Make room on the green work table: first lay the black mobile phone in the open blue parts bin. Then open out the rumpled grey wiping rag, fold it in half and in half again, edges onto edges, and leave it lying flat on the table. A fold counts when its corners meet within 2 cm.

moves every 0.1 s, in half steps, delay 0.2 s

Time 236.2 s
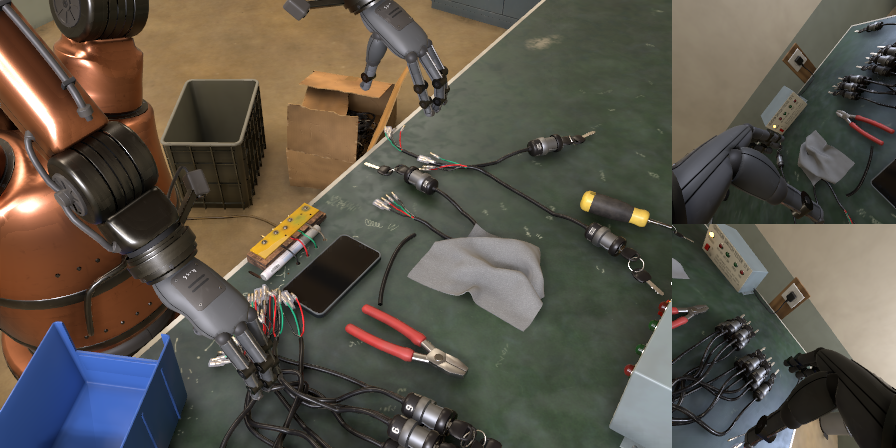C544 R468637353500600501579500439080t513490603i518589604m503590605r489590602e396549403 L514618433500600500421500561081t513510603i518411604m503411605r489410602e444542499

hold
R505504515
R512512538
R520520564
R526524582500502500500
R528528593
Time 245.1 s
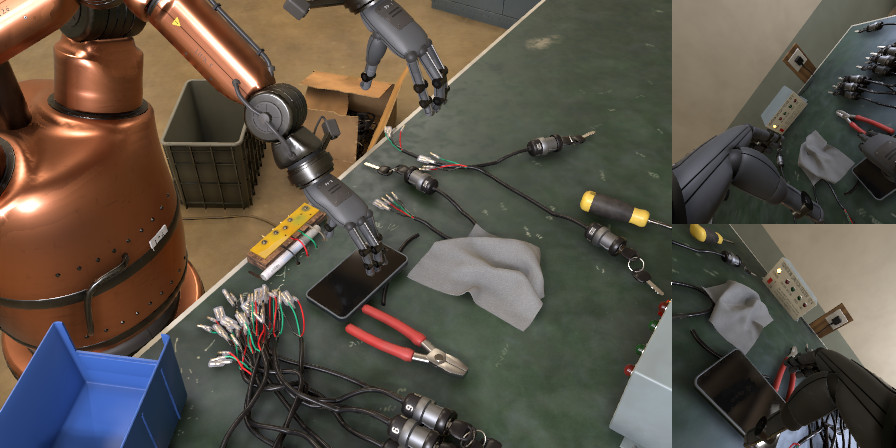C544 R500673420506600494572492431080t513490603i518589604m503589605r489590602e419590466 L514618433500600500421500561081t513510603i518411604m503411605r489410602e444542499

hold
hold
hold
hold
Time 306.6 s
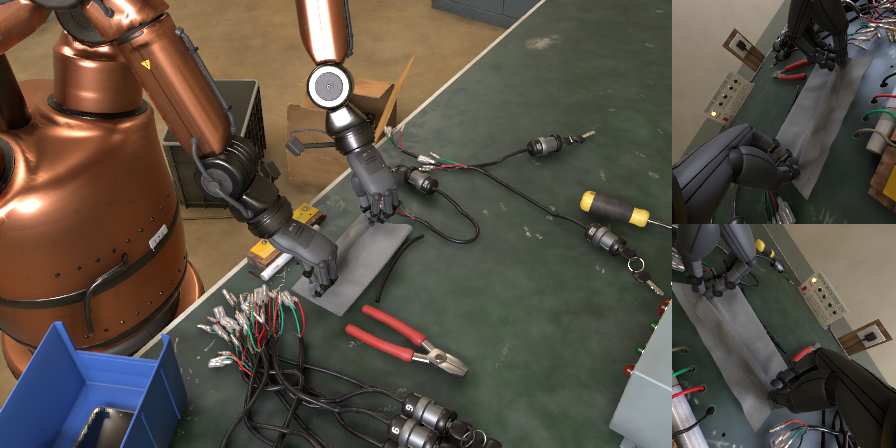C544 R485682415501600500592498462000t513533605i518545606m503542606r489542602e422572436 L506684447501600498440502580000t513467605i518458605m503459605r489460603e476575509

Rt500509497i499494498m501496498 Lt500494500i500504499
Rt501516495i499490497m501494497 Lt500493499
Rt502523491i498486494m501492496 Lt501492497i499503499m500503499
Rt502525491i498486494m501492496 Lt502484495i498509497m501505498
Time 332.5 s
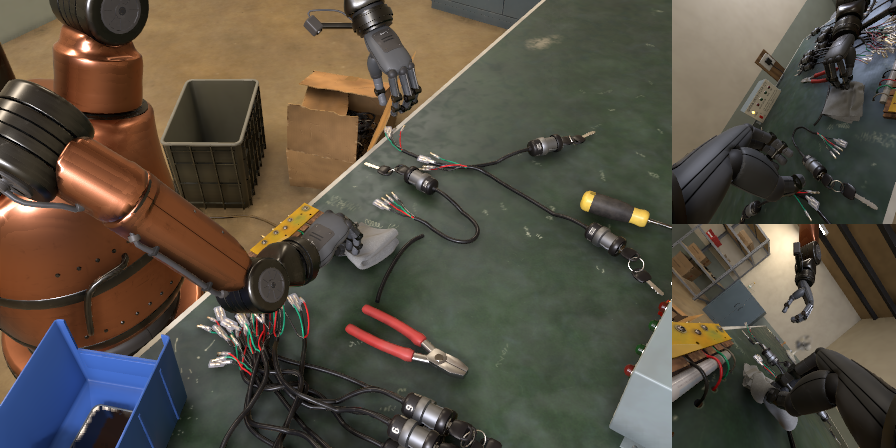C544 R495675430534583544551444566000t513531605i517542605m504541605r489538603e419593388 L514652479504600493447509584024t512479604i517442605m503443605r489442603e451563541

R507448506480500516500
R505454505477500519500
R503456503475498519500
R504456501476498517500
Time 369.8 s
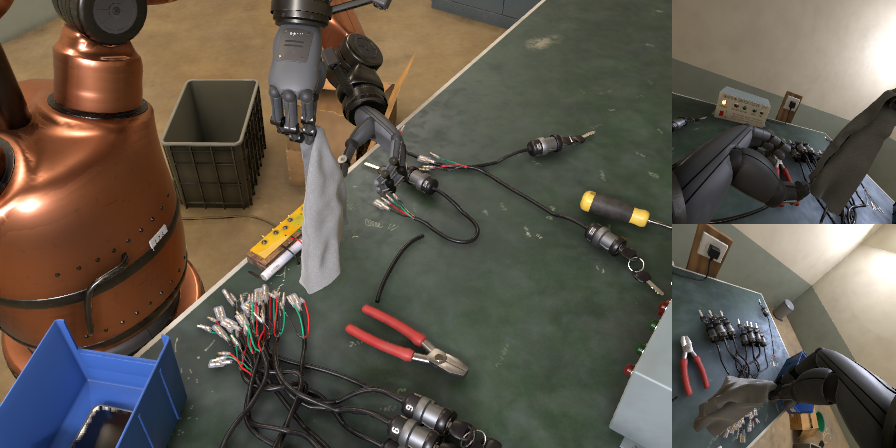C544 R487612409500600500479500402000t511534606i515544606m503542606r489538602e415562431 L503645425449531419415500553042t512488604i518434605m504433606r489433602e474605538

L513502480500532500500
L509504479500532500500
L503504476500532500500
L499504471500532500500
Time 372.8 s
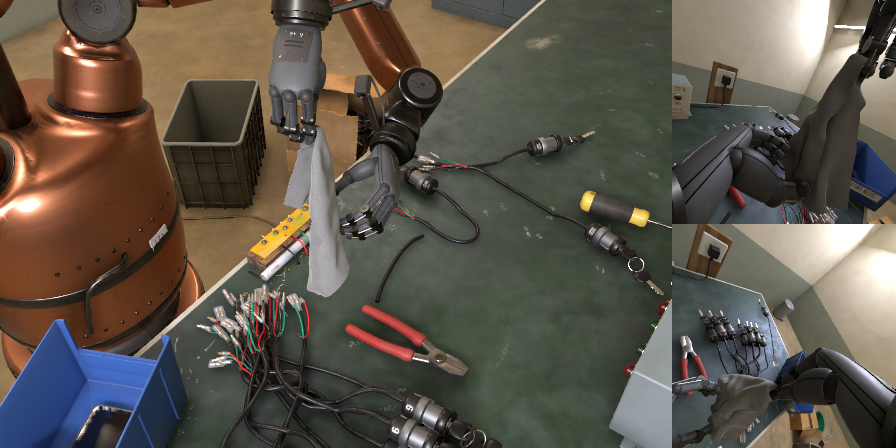C544 R487612409500600500479500402000t511534606i515544606m503542606r489538602e415562431 L493648412416531456454500589042t512488604i518434605m504433606r489433602e483603513

hold
hold
L497498503500506500500t500494500i500505500m500506500r500505500
L493500504502512500500
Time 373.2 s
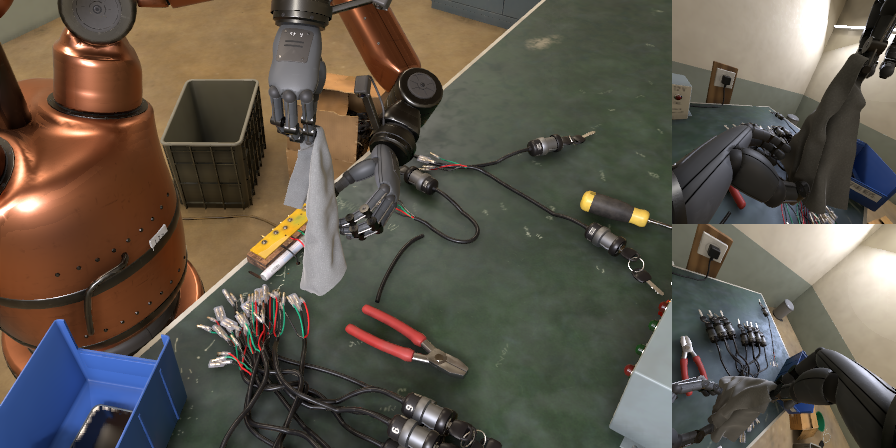C544 R487612409500600500479500402000t511534606i515544606m503542606r489538602e415562431 L493648412416531456454500589042t512488604i518434605m504433606r489433602e483603513

L493500503502512500500i500505500
L493500503500512500500t500496500i500505500m500506500r500505500
L493500503500512500500t500496500i500505500m500506500
L494500501500512500500t500496500i500505500m500506500r500504500
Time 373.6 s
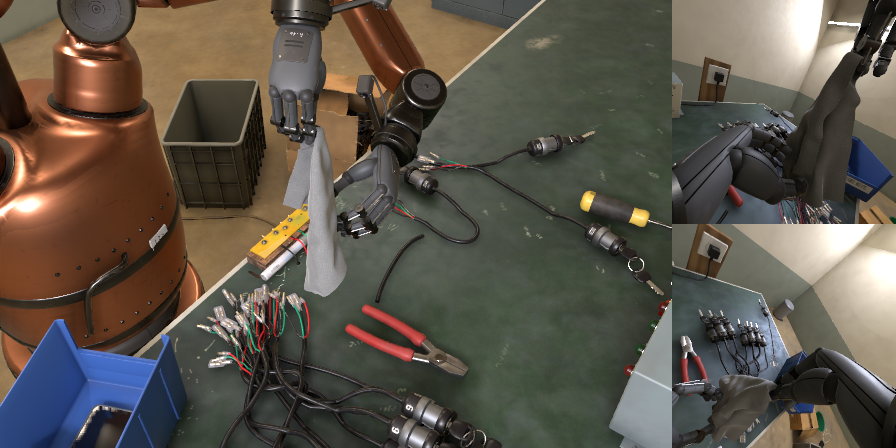C544 R487612409500600500479500402000t511534606i515544606m503542606r489538602e415562431 L492648413413531462460499592031t512483604i518439605m504439606r489438602e484603510

L496498501500512500500t500496500i500505500m500506500r500504500
L496498501500512500500t500496500i500505500m500506500r500504500
L496498501500512500500t500496500i500506500m500506500r500504500
L496500501500512500500t500496500i500506500m500506500r500504500
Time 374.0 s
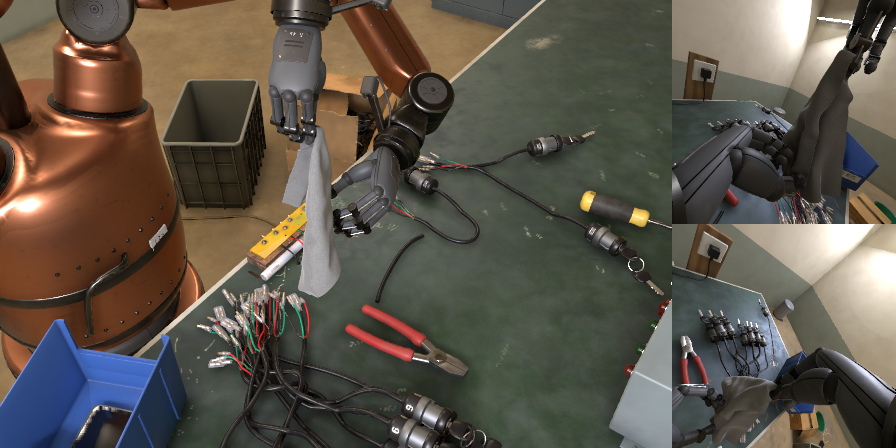C544 R487612409500600500479500402000t511534606i515544606m503542606r489538602e415562431 L491648414410531471469500595020t513478604i518445605m504446606r489443602e485604507

L496500501500510500500t500496500i500506500m500506500r500504500
L496500501500510500500t500495500i500506500m500506500r500504500
L495498503t500495500i500506500m500506499r500504500
L497498503t500495500i500506499m500506499r500504500
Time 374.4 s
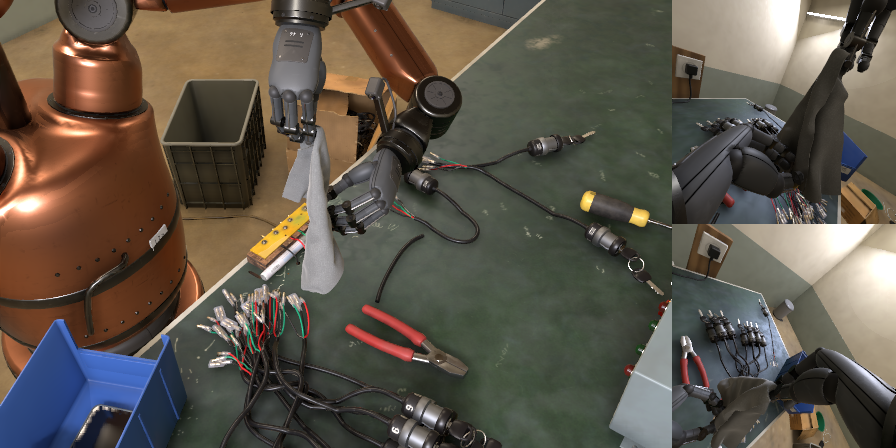C544 R487612409500600500479500402000t511534606i515544606m503542606r489538602e415562431 L490648414407531478477500597009t513474605i518452606m504453606r489448602e485605503

Lt500495500i500506499m500506500r500504500
L500500502t500495500i500506499r500504500
Lt500495500m500503500r500505500
Lt500493499r500505500
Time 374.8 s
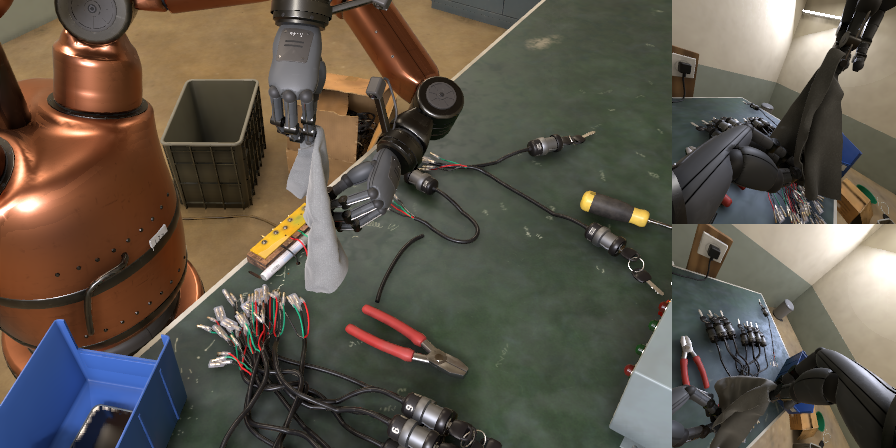C544 R487612409500600500479500402000t511534606i515544606m503542606r489538602e415562431 L489648415407531480479500598000t513469605i518457606m504460606r489452602e485605503

Lt500492499r500505500
Lt500491499r500505500
Lt501490497m500503499r500505500
Lt502484494i498509497m500505498
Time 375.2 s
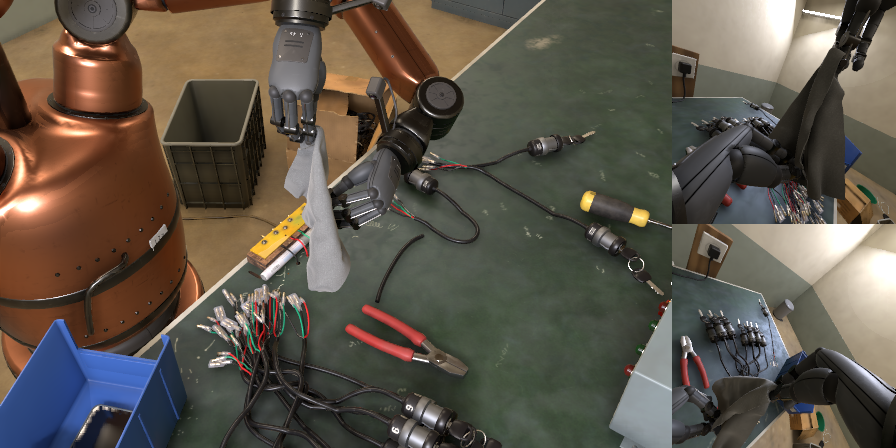C544 R487612409500600500479500402000t511534606i515544606m503542606r489538602e415562431 L489648415407531480479500598000t512468606i519457606m504461606r489458602e485605504

Lt503477491i498513494m501506496
Lm501506496
hold
hold
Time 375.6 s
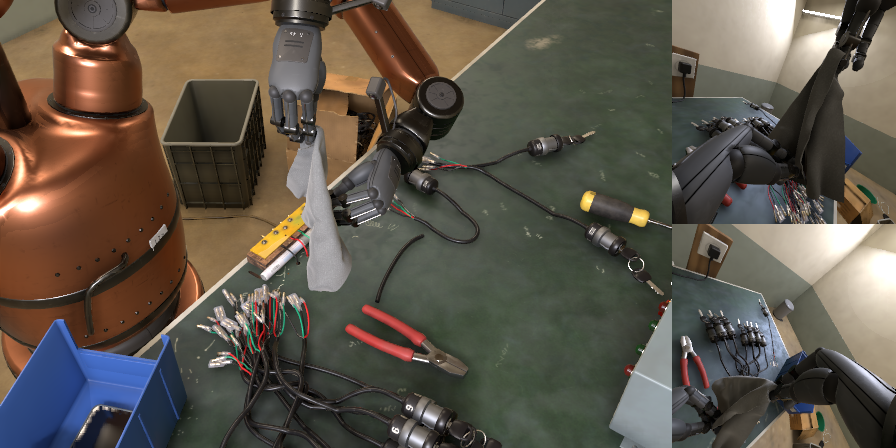C544 R487612409500600500479500402000t511534606i515544606m503542606r489538602e415562431 L489648415407531480479500598000t512465605i517457606m504462606r489462602e485605504

hold
hold
Li499515494
hold
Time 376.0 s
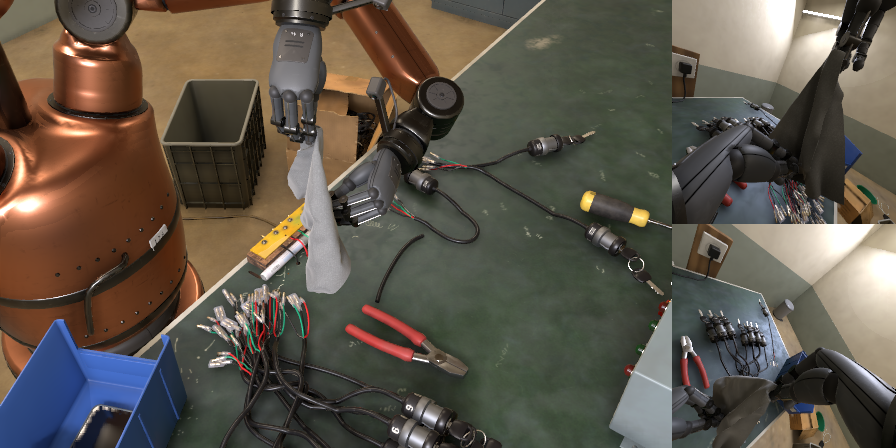C544 R487612409500600500479500402000t511534606i515544606m503542606r489538602e415562431 L489648415407531480479500598000t512463605i517456606m504463605r489462602e485605504

hold
L500498502t501484493i496508496
R496500499502492500500 L501496506503500495500
R492500500502484500500 L503492513507500487500
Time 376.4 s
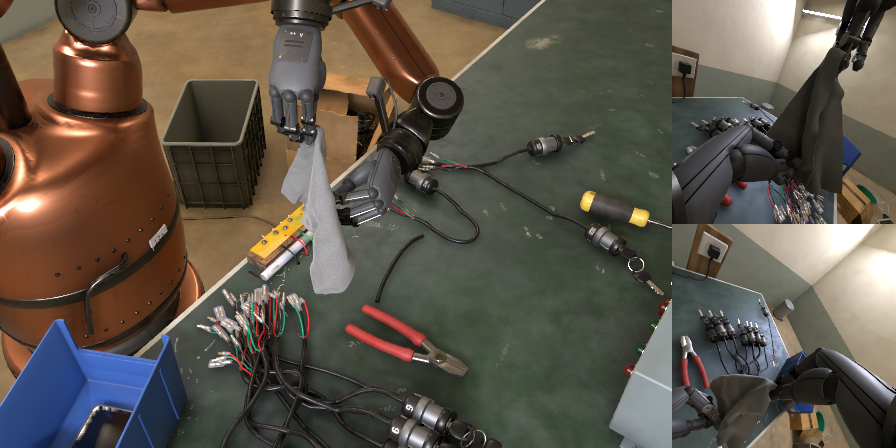C544 R487612409500600500479500402000t511534606i515544606m503542606r489538602e415562431 L489648415407531480479500598000t513460604i521462604m504463605r489462602e485605504

R487500501504478501500 L504488519510498484500i497509496
R485502501506472501500 L503486523510496482500
R486502499506470499500 L502484525511496480500
R485502501506470499500 L502484525513498478500
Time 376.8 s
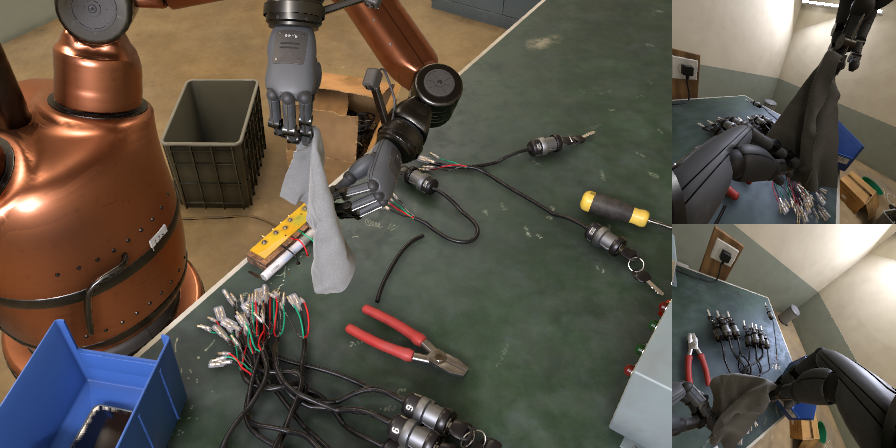C544 R485613409499600502492502400000t511534606i515544606m503542606r489538602e410556428 L490646418411540481477496597000t513459604i521461604m504462605r489462602e483597507

R485504501504470501500 L502484525513498478500
R485506501506470501500 L503484523513498478500
R487504501506470501500 L503482523513498480500
R487504503506470501500 L503482521513498480500
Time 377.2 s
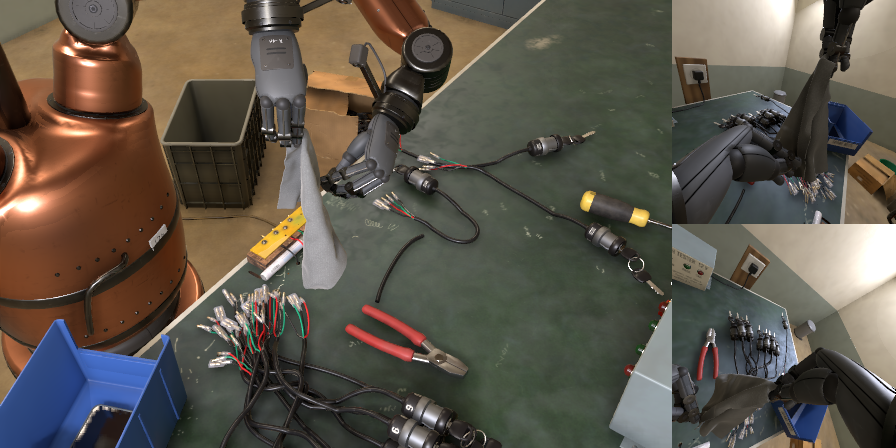C544 R482614409498600506514506401000t511534606i515544606m503542606r489538602e403549424 L491644424418555483474491596000t513459604i521462604m504462605r489462602e480585510

R487506503506470499500 L503482523511496478500
R487508503506468499500 L501480523511496478500t499504500i496497501m499496500r500496500
R487508505506468501500 L499480522513498478500i497496501
R489508504506470501500 L499480520513498478500t499504500r500496500
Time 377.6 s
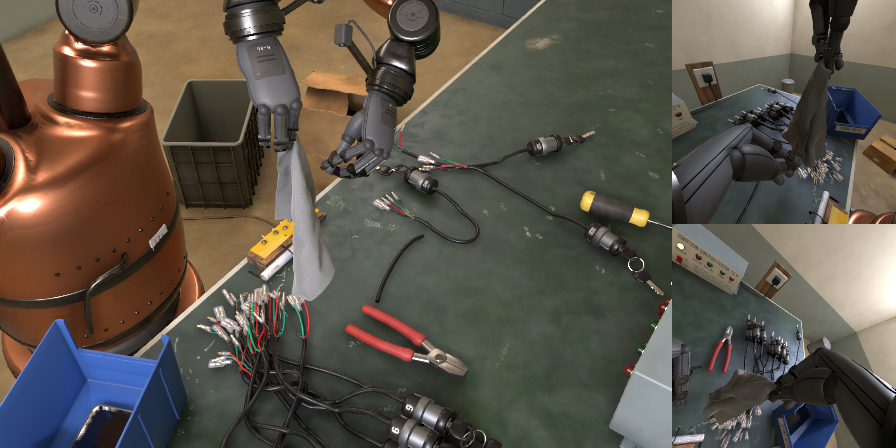C544 R479615410496599510536510407000t511534606i515544606m503542606r489538602e397545419 L492640429429569487470487594000t513459604i521462604m504462605r489462602e474574513

R489508504506470499500 L502480519513498480500t499504500m499497501
R488508506506470499500 L500480518513496480500t500502500i500499500
R488508507506470501500e481494485 L498480518513496478500t500501500i501499500
R490510508506470501500e483496486 L498478518513498478500m499498501
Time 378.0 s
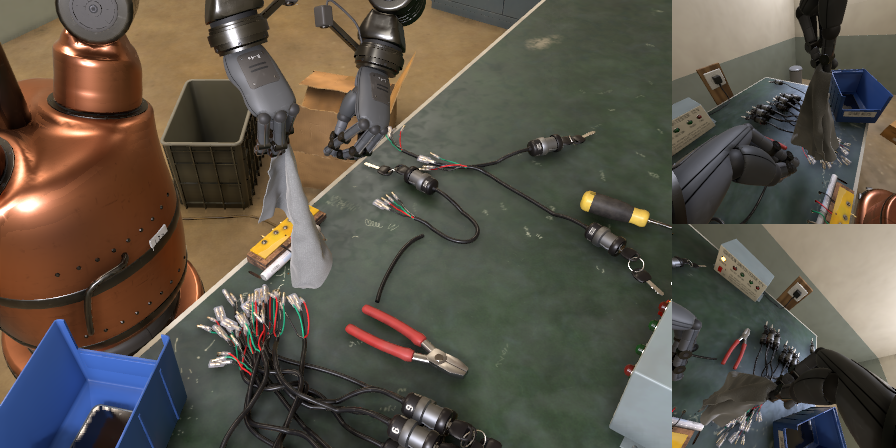C544 R477617411493599512557514419000t511534606i515544606m503542606r489538602e392543414 L493637433440580493466482592000t511461603i518460605m503460604r489458602e467564513

R490510508506468501500e486496480 L499478520513498478500t500501500
R490510506506468501500 L498478518513498478500t499501500i501498501
R492510506506470499500 L496478516513498480500
R492512508506470499500 L496478516513496480500t499501500
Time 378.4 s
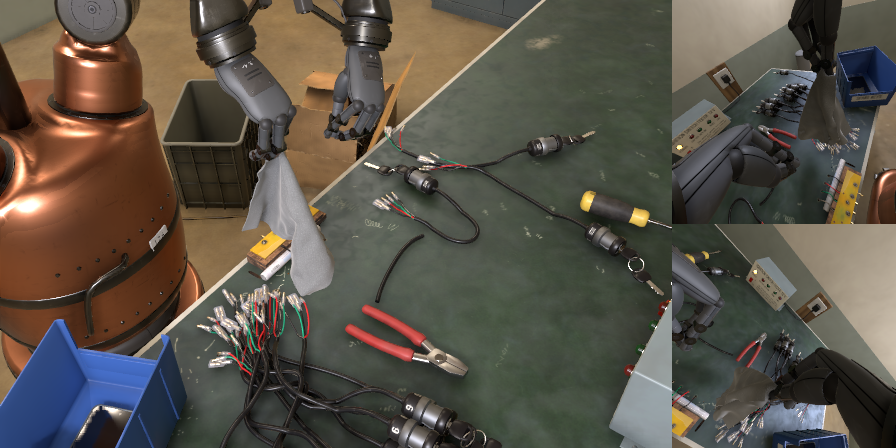C544 R474619412488598513574518435000t511534606i515544606m503542606r489538602e389542410 L493633438454589500460480590000t511461603i519460605m503460604r489458602e459554513

R491512510506470501500 L496478516513496478500
R491512510506470501500 L496478516511498478500i501499500
R493512511506472501500 L495480513511498480500t499502499m499498501
R494510509506474501500 L495482511510498484500
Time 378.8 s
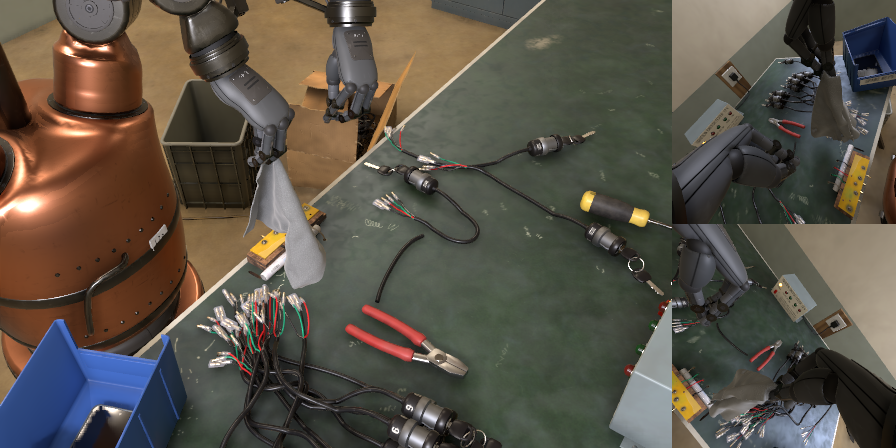C544 R472622414485598514586520454000t511534606i515544606m503542606r489538602e387543405 L492628441468595508455478586000t511460602i520459605m502460604r489458602e450547512

R494508507504480501500 L498486508509498488500t499501500
R497506505504484499500 L499488506507498489500t499500500
hold
hold
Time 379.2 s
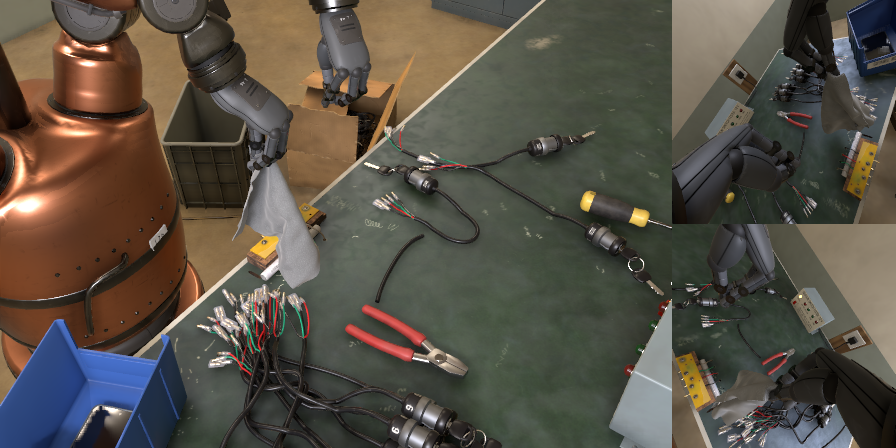C544 R471624416481597514593522470000t511534606i515544606m503542606r489538602e387544401 L492625443479597514451477584000t511461602i520461605m502459605r489458602e444543511

Lm500499501
hold
Lt499501500
hold
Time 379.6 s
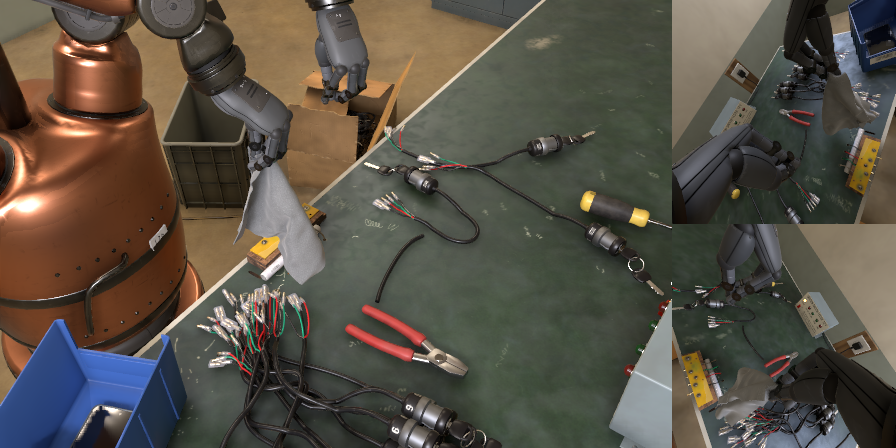C544 R471625416481597515594522473000t511534606i515544606m503542606r489538602e387544401 L492625444481597515450477584000t511461602i520461605m502458605r489458602e444543511

hold
hold
hold
hold
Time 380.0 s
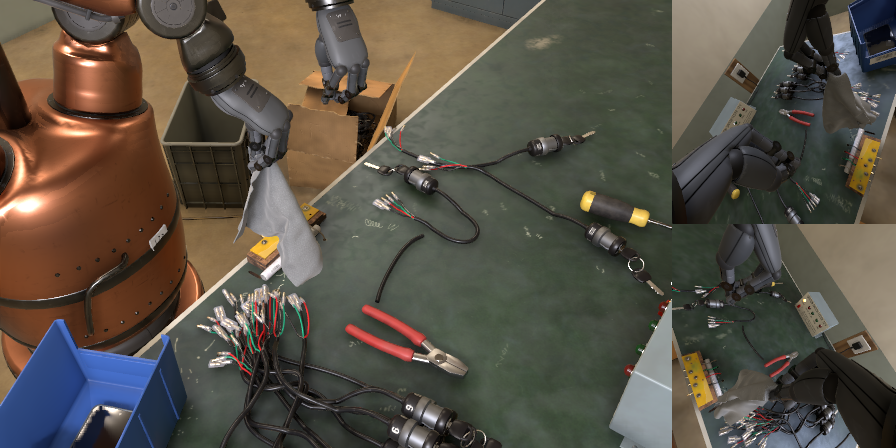C544 R471625416481597515594522472000t511534606i515544606m503542606r489538602e387544401 L492625444481597515450477584000t510462602i520461605m502458606r489458602e444543511

hold
hold
hold
hold
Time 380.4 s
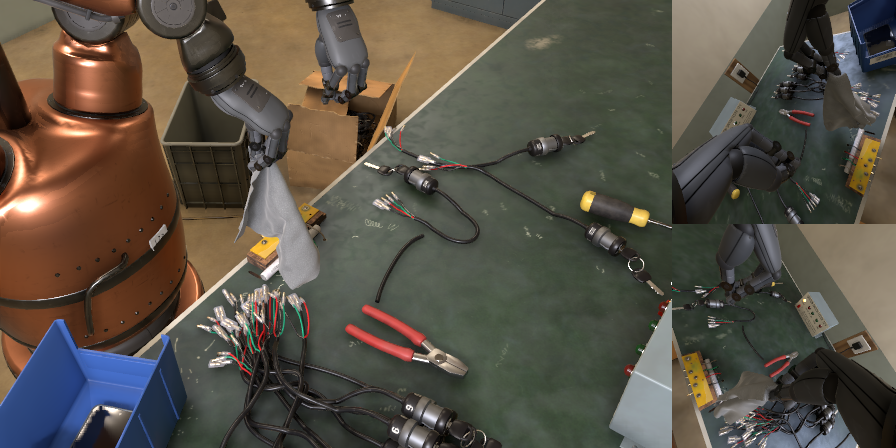C544 R471625416481597515594522472000t511534606i515544606m503542606r489538602e387544401 L492625444481597515450477584000t510462602i520461605m502458606r489458602e444543511

hold
hold
hold
hold
hold
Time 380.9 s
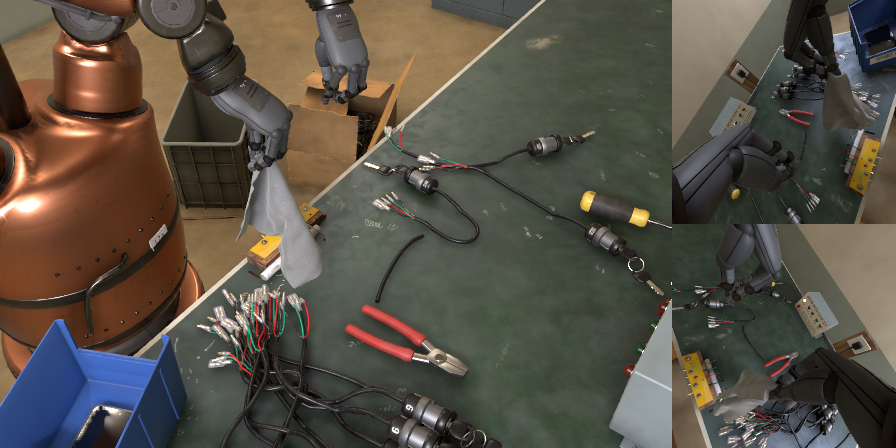C544 R471625416481597515594522472000t511534606i515544606m503542606r489538602e387544401 L492625444481597515450477584000t510462602i520461605m502458606r489458602e444543511

hold
hold
Lt500499500m500501500
hold
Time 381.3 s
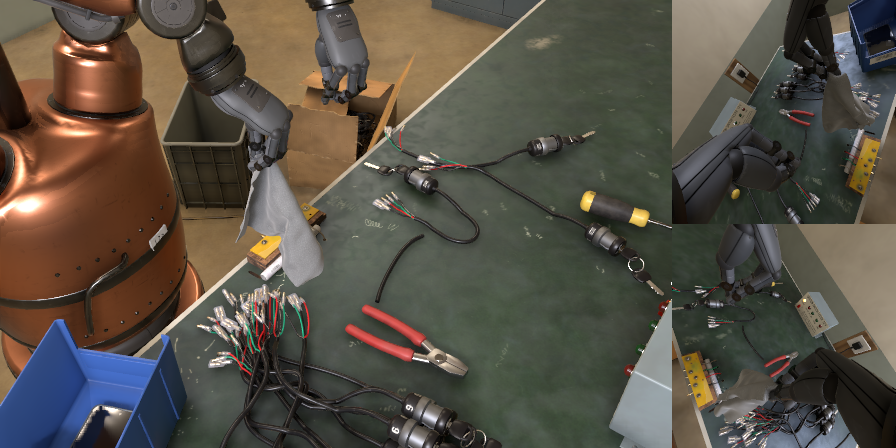C544 R471625416481597515594522472000t511534606i515544606m503542606r489538602e387544401 L492625444481597515450477584000t510462602i520461605m502458606r489458602e444543511

hold
hold
Lm501501499
hold
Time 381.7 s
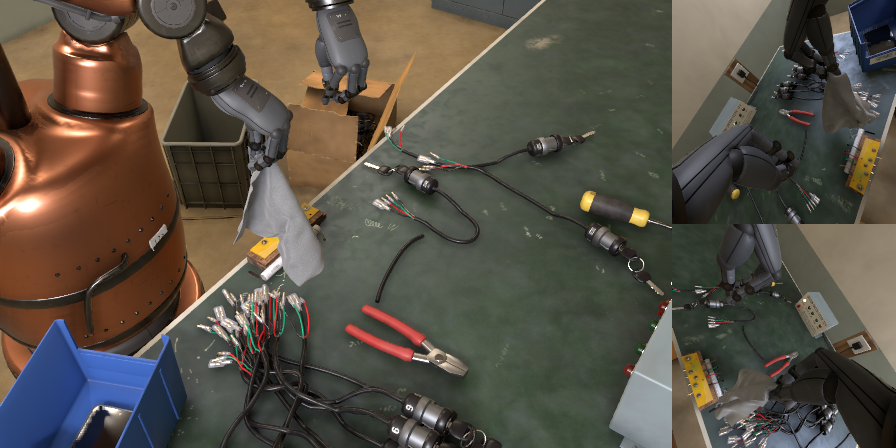C544 R471625416481597515594522472000t511534606i515544606m503542606r489538602e387544401 L492625444481597515450477584000t510461602i520460605m502458606r489458602e444543511

hold
hold
R500496502497494495500 L504502499499502504500t500501500m500500499r500499500
R501494504497490487500 L509504498496502507500t500508501i501492502m500494500r500493501
R501490506496486481500 L513506497493502511500t500518502i501483503m499488501r500488501
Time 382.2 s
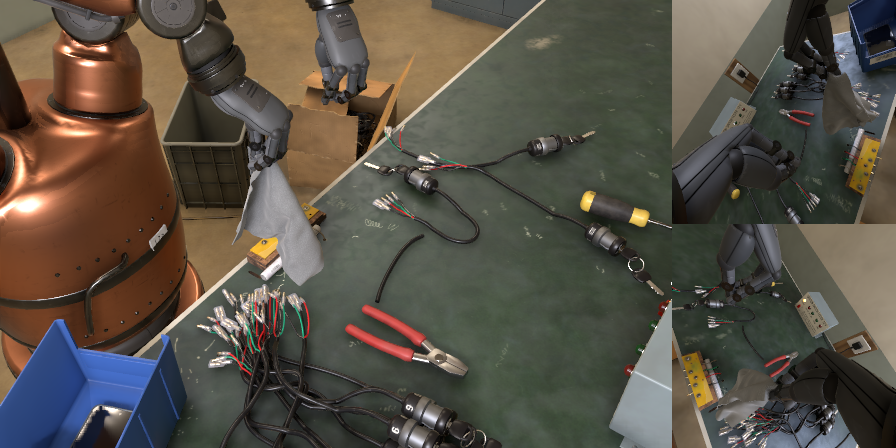C544 R471625416482597515594522473000t511534606i515544606m503542606r489538602e386544401 L492625444480597515451477584000t511461602i520460605m502458606r489458602e445543511

R501488506495484478500 L515506497493502513500t500522501i501480501m500487500r500484500
R503488507493482476500 L517508496492504515500t500516501i500483501m500488500r500489499
R504488507493482476500 L520510494492504515500t501508500i500490499m501492500r500493499
R504488507493482476500 L520510494490502516500i499496499m501495500r500497500
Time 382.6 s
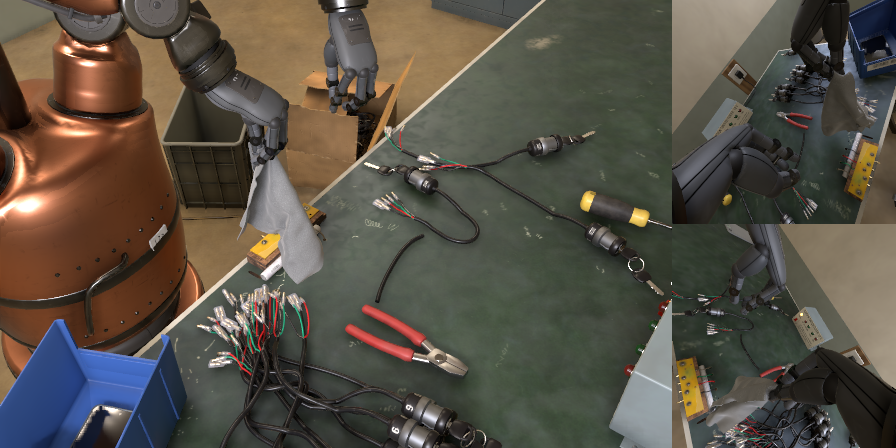C544 R472623417495599510598507483000t511534606i515544606m503542606r489538602e382542401 L495626443472596511454477586019t511478603i521446608m502447606r489445603e451547511

R503490507494480474500 L520510494490502518500t501500501i498499499
R503492507492480473500 L520510494490504518500
R504492509493482476500 L520510494490504516500
R504494511495482478500e499482582 L519510496492504515500t501499500
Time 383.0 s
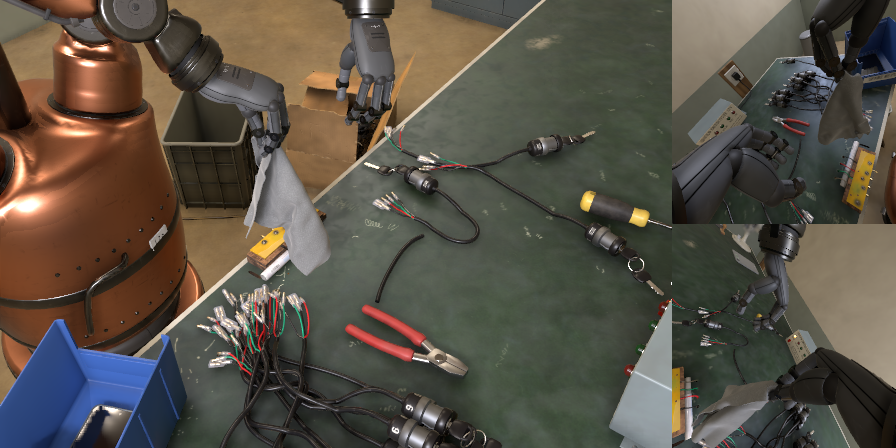C544 R473620419515599505599485499000t511534606i515544606m503542606r489538602e378539405 L499628441459591504460478589030t511483604i519440606m503440606r489440602e459554512

R502494509495484478500e506486581 L517510496492504515500t501499500i499501499
R505490505493482484500e504496536 L517510496492504515500t501499500
R506492501493476494500e503504478 L520510494492502517500
R506496501496470501500e503510451 L520512492490502516500
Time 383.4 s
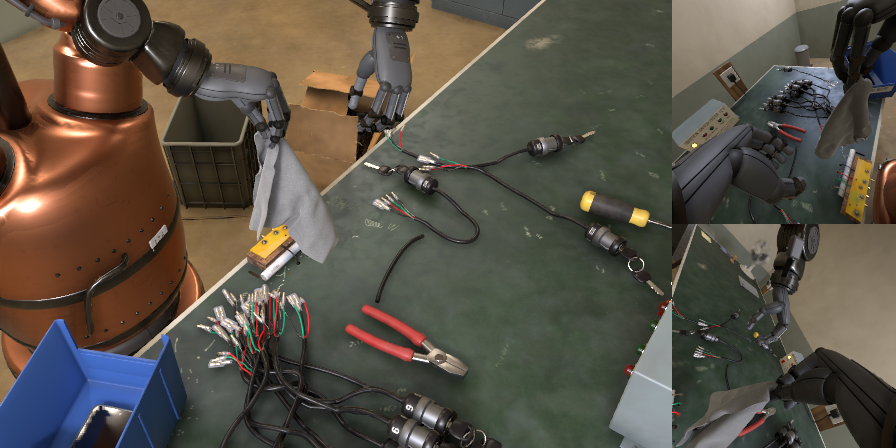C544 R474619421528596504595472511000t511534606i515544606m503542606r489538602e378536418 L503630440451587501465479591029t512482604i518440606m503440606r489440602e466562511

R508494502495470503500 L520510492490504516500
R507496506495470505500e513510478 L518510494490504518500
R504498507495468505500e518508492 L514510493490504518500
R505498503494468507500 L512512493492504517500
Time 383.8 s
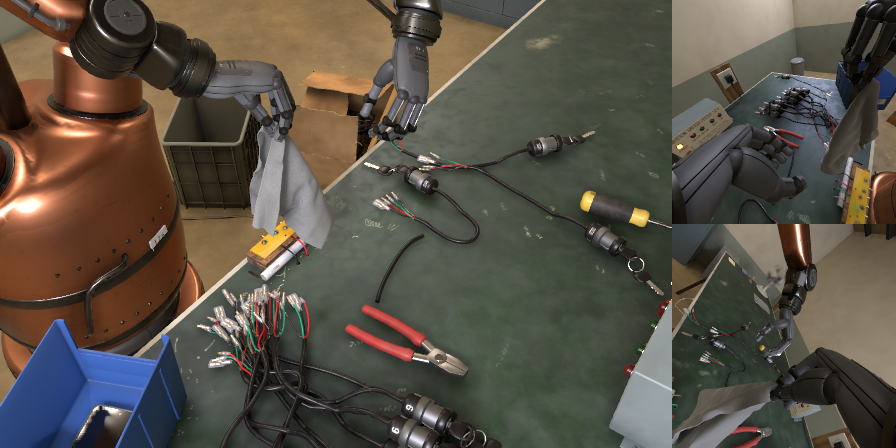C544 R476618422526596506591473532000t511534606i515544606m503542606r489538602e380538411 L507632439440580496469481593028t512481604i518441605m503440606r489440602e473571510

R505498503494468507500 L511512490492504517500
R505498505495470505500 L509514488490504516500
R504498507495470505500 L506516485490504516500
R507498506495470505500 L498516481492502519500
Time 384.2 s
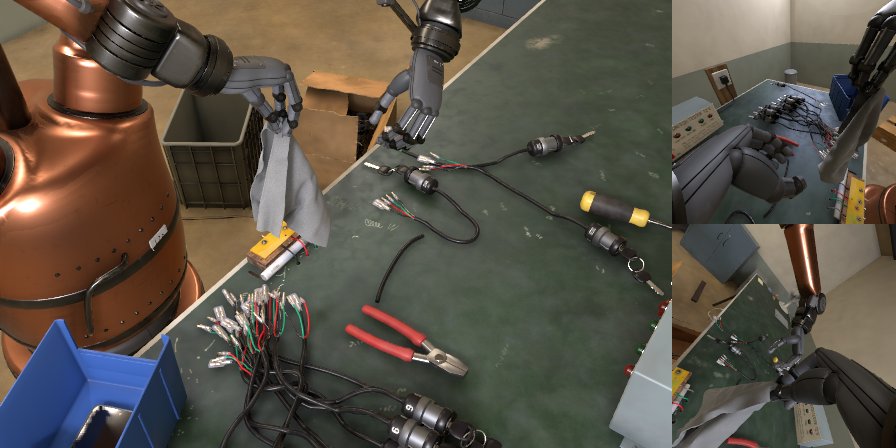C544 R477618423520598507582479554000t511534606i515544606m503542606r489538602e385540412 L509635437430571493474484595028t512481604i518440605m503440606r489440602e478581507

R507498506494468507500 L492518480492502519500
R507498506494468507500 L489518477490504516500
R504498507495470505500 L484520474490504516500
R504500507495470505500 L480520473490504516500
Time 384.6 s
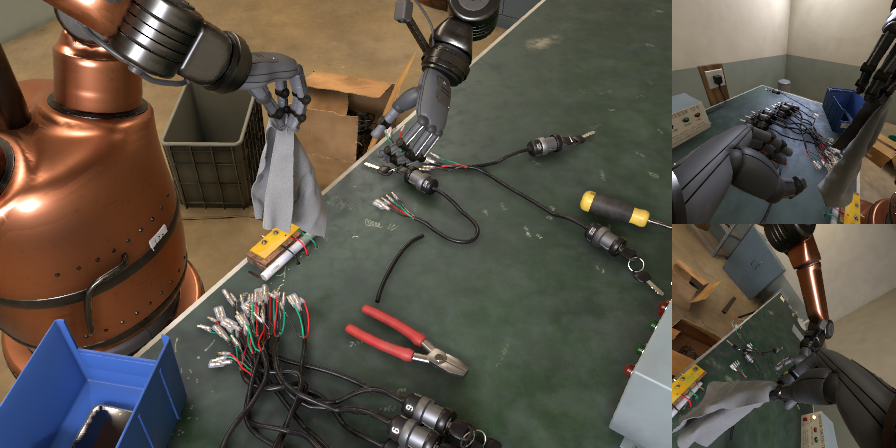C544 R478617424514599507568485572000t511534606i515544606m503542606r489538602e391543412 L508638433421561490478488597028t512481604i518440605m503440606r489440602e482590504

R506500508495468505500 L478520472490504516500
R508500508494468507500 L480520473492504519500
R506500508494470507500 L480520473492504519500
R506500508495470505500 L479520475490502516500
